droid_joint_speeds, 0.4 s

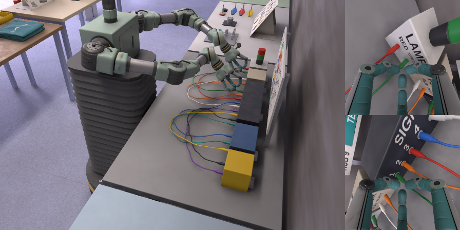R joints 77 -15 -88 60 60 -94 -71, 648 166 58, 70 -1 -71, -71 1 -70, 13, tips 0 -14 133, 13 7 132, -13 7 132. L joints 77 60 -89 96 62 -56 -112, 651 386 57, 70 1 -71, 71 1 70, 13, tips 0 14 133, 13 -7 132, -13 -7 132. Torso joints 349. Base. Camera 733 -1167 896, -25 74 -62, 95 32 1

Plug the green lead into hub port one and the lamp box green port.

[0.23, 0.09, 0.12, 0.59, 0.51, -0.69, 0.50, 0.91, 0.000, 0.000, 0.000, 0.000, 0.000, 0.000, 0.000, 0.000, 0.000, 0.29, 0.28, 0.06, 0.50, 0.35, -0.44, 0.13, 0.91, 0.000, 0.000, 0.000, 0.000, 0.000, 0.000, 0.000, 0.000, 0.000, 0.001, 0.000, 0.000, 0.000]
